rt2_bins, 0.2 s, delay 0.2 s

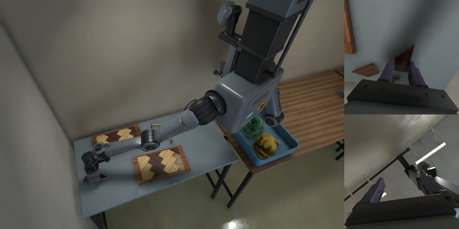R 267 -229 557, 17 13 98, -8 99 -12, 94. L 378 715 41, 0 0 -100, -93 36 0, 38. Camera -336 798 1305, 48 -46 -75, -66 -75 4

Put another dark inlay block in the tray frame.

0 128 128 128 128 128 128 0 119 108 130 127 128 119 165
